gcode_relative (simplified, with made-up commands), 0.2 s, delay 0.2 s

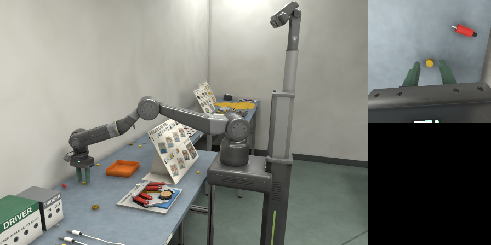R 765 273 27, -1 0 -100, 100 -4 -1, 39. Base. Camera -122 1335 644, 31 -92 -24, -95 -32 0

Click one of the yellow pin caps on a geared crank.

G91 G1 X0.0 Y0.6 Z-0.9
